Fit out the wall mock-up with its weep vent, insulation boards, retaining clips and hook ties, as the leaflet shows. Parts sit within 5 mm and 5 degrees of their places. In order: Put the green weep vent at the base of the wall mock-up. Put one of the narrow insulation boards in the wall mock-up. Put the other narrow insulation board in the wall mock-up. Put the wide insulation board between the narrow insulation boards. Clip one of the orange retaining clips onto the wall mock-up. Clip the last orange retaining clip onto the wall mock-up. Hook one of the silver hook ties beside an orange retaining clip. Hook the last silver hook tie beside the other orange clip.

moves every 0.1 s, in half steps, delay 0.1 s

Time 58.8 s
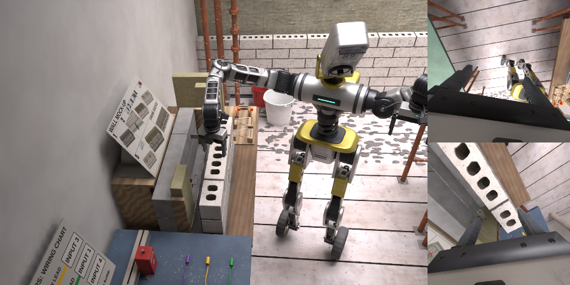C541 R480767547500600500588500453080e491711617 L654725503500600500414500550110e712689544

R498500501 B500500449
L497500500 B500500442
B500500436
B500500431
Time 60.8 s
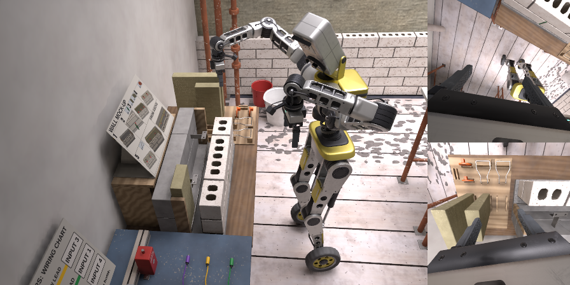C541 R490767684500600500511500401080e554711715 L553725517500600500492500600110e619689492

L502500499 B501500494
B509500497
B523500494
R496502498 B538499489
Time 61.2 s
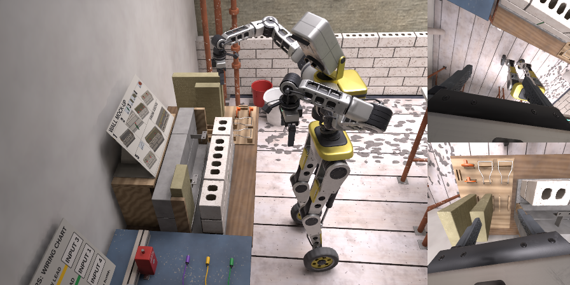C541 R489767687499600501509501400080e554711717 L548725518499600500495500600110e611689492

B548499486
B553499485
B551500486
B543500488
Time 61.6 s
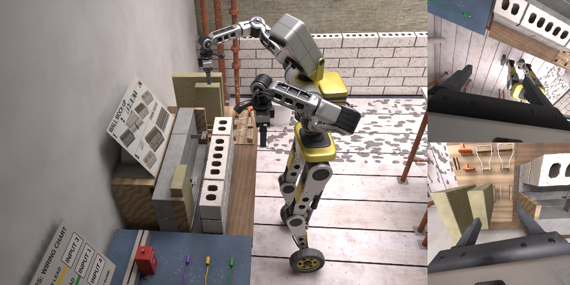C541 R472767691499600501505501400080e541711718 L524725520500600500498500600110e591689491

B529500491
B513499496
hold
R506498500500500500500
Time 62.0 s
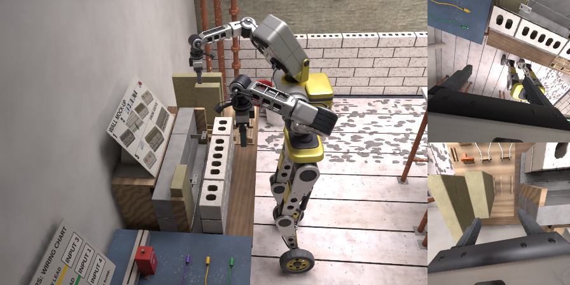C541 R462767694500600501503501400080e530711720 L511725522500600500501500600110e574689492

hold
hold
hold
hold
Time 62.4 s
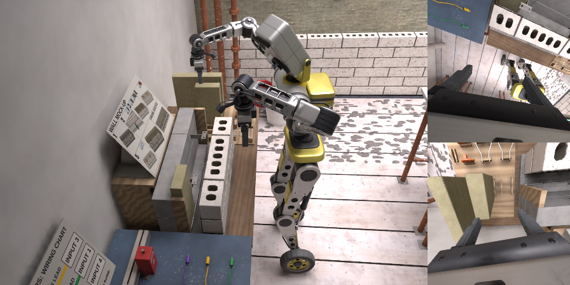C541 R463768694500600501503501400080e530711720 L512725522500600500500500600110e574689491

R504504507500502500500
R507508515
R512514524500506500500
R514520532500508500500
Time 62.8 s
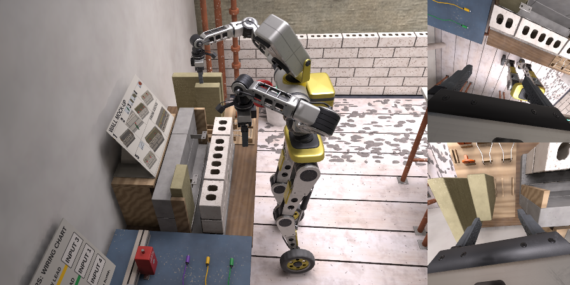C541 R464769697500600501501501400080e532712721 L512725522500600500500500600110e574689491

R516526537500508500500
R516532537500510500500e521530522
R514536532500512500500
R513540528500512500500
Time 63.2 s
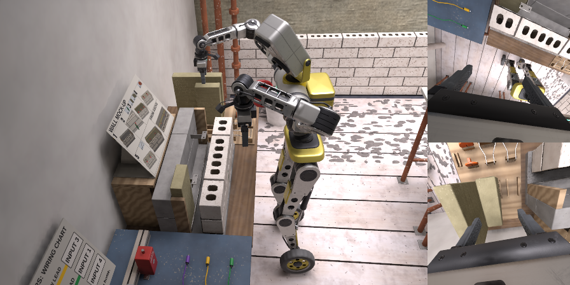C541 R468776705500600500493500400080e537718726 L512725522500600500500500600110e574689491

R510546518500510500500
R508552512500506500500
R505552506
R503552503
